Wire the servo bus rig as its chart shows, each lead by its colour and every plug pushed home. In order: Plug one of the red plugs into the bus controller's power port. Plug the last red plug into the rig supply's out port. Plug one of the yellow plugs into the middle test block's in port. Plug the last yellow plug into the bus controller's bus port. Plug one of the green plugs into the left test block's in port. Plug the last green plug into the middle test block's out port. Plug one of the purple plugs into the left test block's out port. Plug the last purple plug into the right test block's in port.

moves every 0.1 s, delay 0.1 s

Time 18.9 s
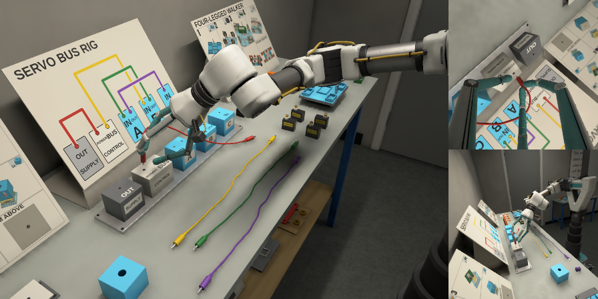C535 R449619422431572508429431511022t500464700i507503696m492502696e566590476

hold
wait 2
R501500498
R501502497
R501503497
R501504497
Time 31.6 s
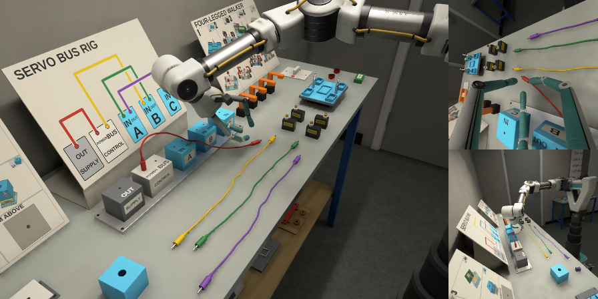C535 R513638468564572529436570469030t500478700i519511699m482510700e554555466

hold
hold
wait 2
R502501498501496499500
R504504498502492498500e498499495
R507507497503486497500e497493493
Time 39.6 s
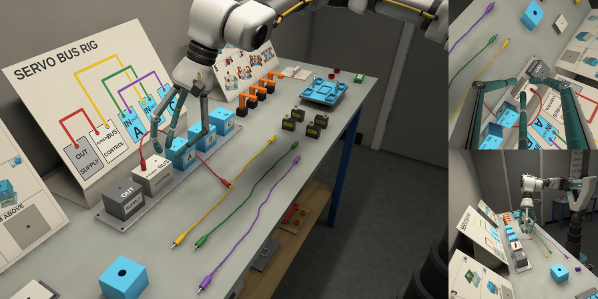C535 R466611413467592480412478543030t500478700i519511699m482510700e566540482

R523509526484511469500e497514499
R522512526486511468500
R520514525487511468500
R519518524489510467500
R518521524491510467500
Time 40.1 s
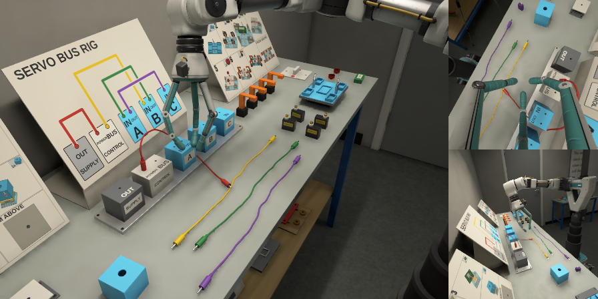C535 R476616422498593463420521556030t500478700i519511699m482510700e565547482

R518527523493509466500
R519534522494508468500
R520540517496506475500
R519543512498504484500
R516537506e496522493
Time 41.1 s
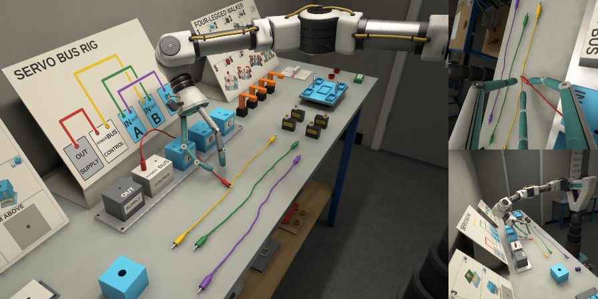C535 R491639433539575447454566560030t500478700i519511699m482510700e555565469

hold
hold
hold
R503502497
R506505494
R509509492500501500500
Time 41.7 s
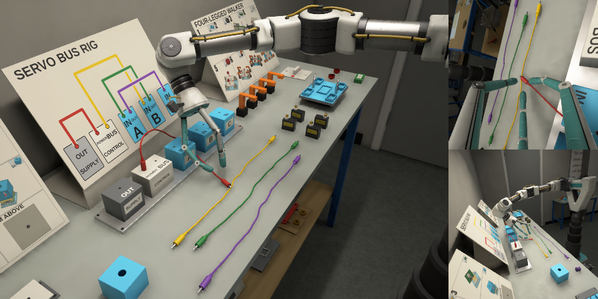C535 R492640433539576447454565560030t500478700i519511699m482510700e556565469

R511512490
R509513491500502500500
R506513492
R503511495
R502510497
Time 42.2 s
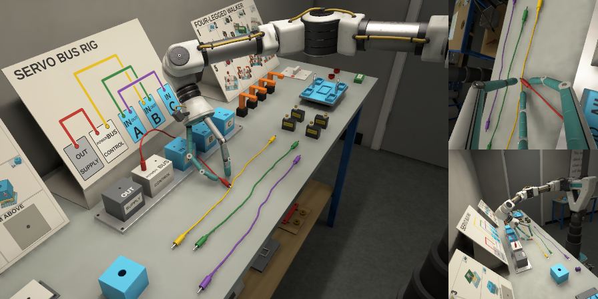C535 R495645430538576447455565561030t500478700i519511699m482510700e558567473

R501509498
R501508498
R500507498
R500505499
R501505499m500503500
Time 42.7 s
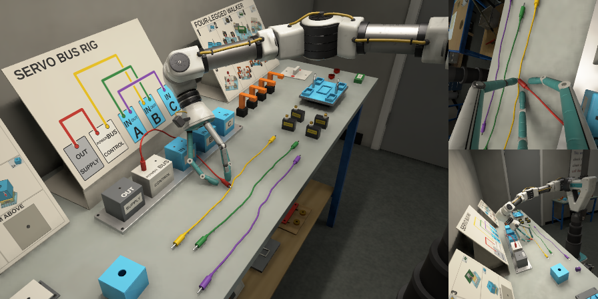C535 R495648430538576447455565561028t500478700i518509699m481508699e558570473

Ri501503501
Ri501505502m500506501
hold
Ri502507502m500508502
Ri502508502
Rt500486500i479491493m521492493
hold
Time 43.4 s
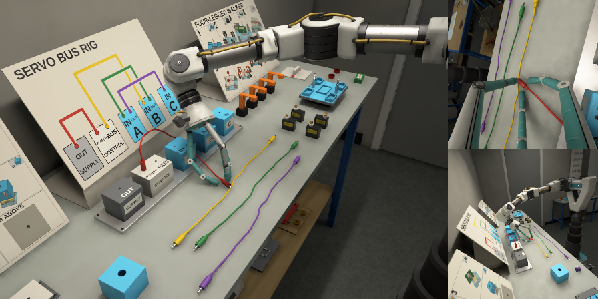C535 R495649430538576446455566561028t500478700i518507699m482507699e558570472

Ri485492494m514492494
Ri489498495m512497495
Ri489501496m512499496
Ri489501496m513499495
hold
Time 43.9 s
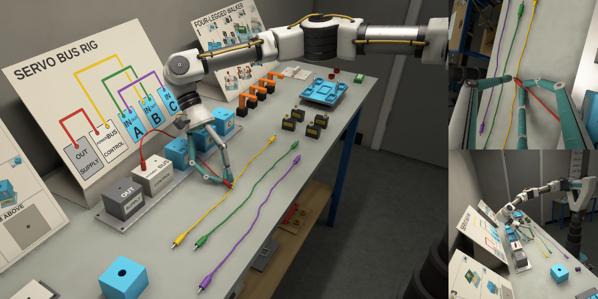C535 R495650430538576447455565561021t500464700i507501695m493501695e558571472

Ri489499496m512498496
hold
hold
hold
R501487498
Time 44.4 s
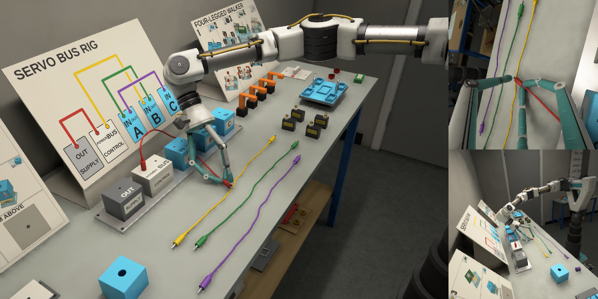C535 R495650430538576447455565561021t500464700i507501695m493501695e558571472

R500473497500500501500e500485504
R497455493500499506500e505472513
R494444488501498513500
R490442484503496521500
R488446481505494528500
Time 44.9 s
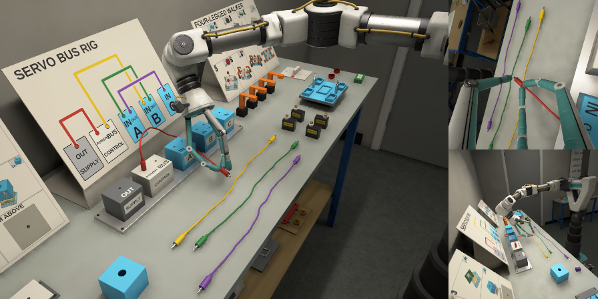C535 R493639429534578447451563561021t500464700i507501695m493501695e560563477

R485454479506493532500
R481460477508492534500
R477465474509492534500e515472514
R474469473511491533500e509473506
R472475471512491532500e504476500
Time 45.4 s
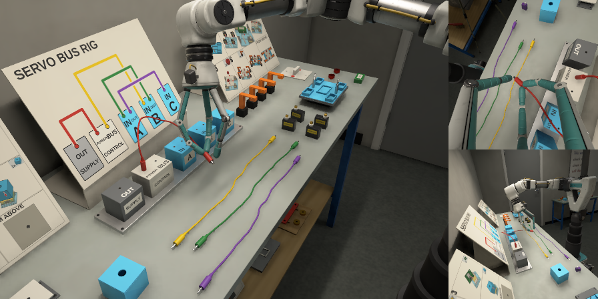C535 R482619420499591459423525559020t500464700i507501695m493501695e569549487

R470480471514491532500
R468484471516491532500
R466489472517491531500
R465492473519491530500
R464497474520492529500
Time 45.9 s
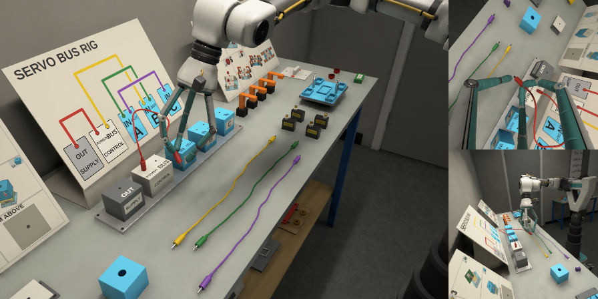C535 R467611411463590477415478548020t500464700i507501695m493501695e568540485

R464500477522492528500
R465504480523493528500e481505475
R467508484525494527500
R467512488525495526500
R466517494522496521500
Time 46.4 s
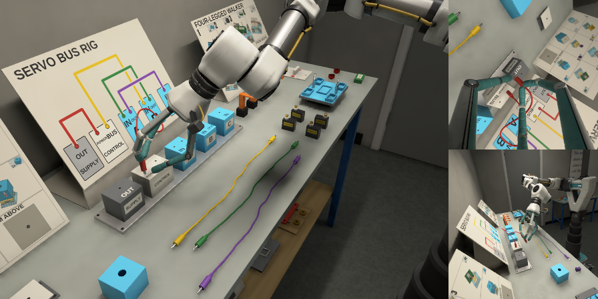C535 R450612405433574498428436526020t500464700i507501695m494501695e561540475

R466522499517497517500
R473522502511498511500
R483518503506499506500e493517490
R492510502e497508495
Re499503498
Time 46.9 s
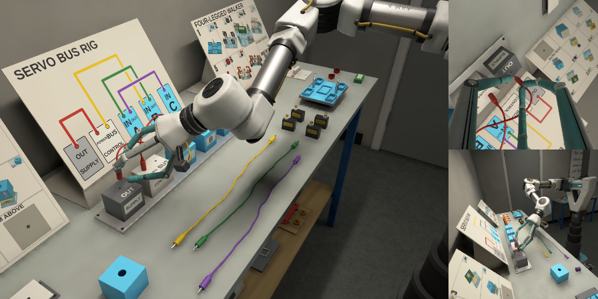C535 R438619405421560509441420510020t500464700i507501695m494501695e554550467

hold
hold
hold
hold
hold
R500500497
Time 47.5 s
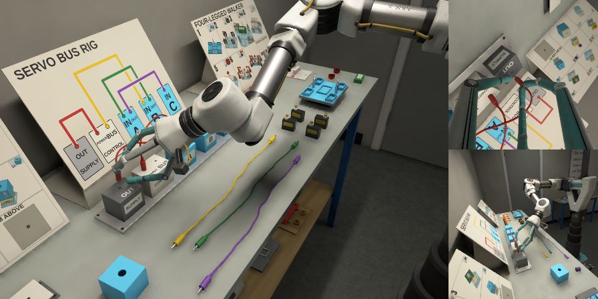C535 R438620406420560509441420509020t500464700i507501695m494501695e554550466

R500501495
R500502495
R500503496
R500504497
R501504498
R501505498
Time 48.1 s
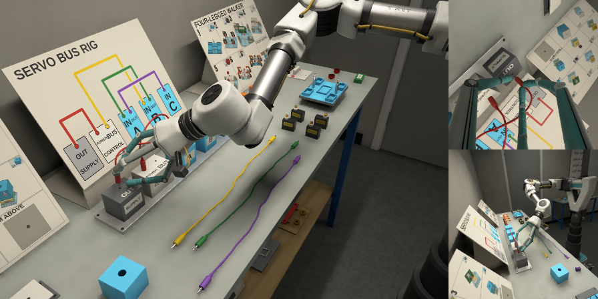C535 R438621405420560509441420509020t500464700i507501695m494501695e554551465

R502504498
R501504498
R501503499
R500503499
hold
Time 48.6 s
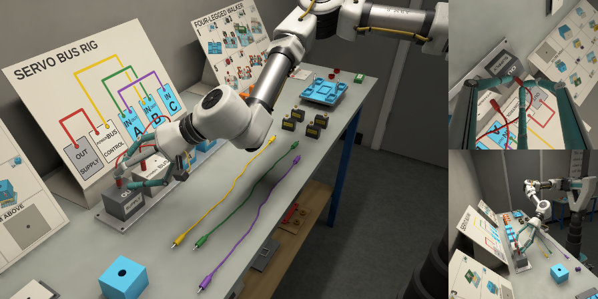C535 R438623404420560509441420509020t500464700i507501695m494501695e553553465

R500502498
hold
hold
hold
hold
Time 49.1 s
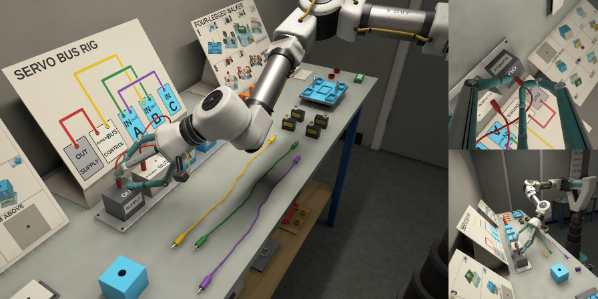C535 R438623404420560509441420509020t500465700i507502695m494501695e553553465

Rt500513500
hold
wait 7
R500500498500500498500
R499500497500500496500
R500502496500500496500
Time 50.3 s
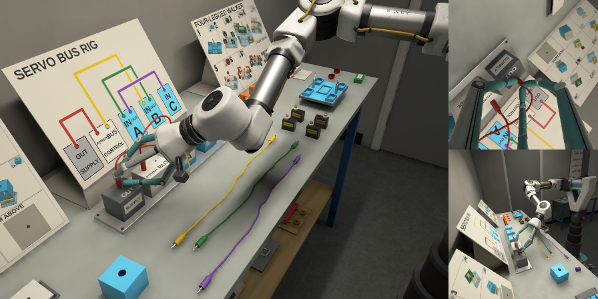C535 R438623404421560509441420509011t500478700i507502695m494502695e553553465

R501505496
R502509497500500498500
R503511498
R503512498
R504513498e499505499
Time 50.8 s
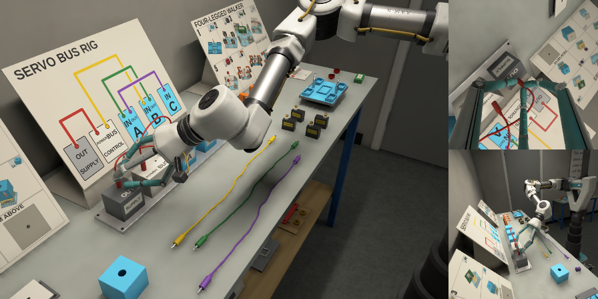C535 R438625404423563509438422509013t500478700i507505695m493505695e553553464

R503513499
hold
R499505499
R497500499
R496498499
